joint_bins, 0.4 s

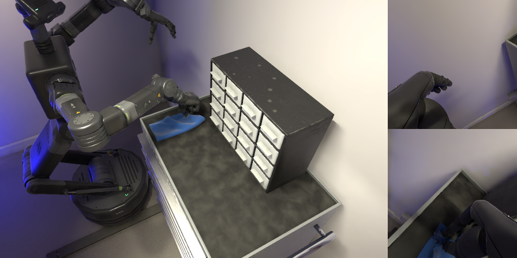R joints -22 105 26 111 87 -50 26, 470 -390 22, 0 0 -100, 99 14 0, 3, tips 14 32 126, 24 49 125, 7 52 126, -10 40 65, -21 39 59. L joints 119 6 -80 81 76 -97 73, 500 -62 201, 0 0 -100, -100 0 0, 96, tips 15 12 123, 21 -106 124, 4 -106 125, -13 -107 122, -28 -104 102. Torso joints 251. Camera 162 -1134 796, 27 62 -74, 90 -44 -4

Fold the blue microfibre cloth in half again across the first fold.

118 142 133 116 140 135 124 0 129 132 126 128 127 127 128 127 127 128 128 125 129 129 126 128 128 128 128 128 128 128 255 128 128 128 128 128 128 128 128 128 128 128 128 128 128 128 128
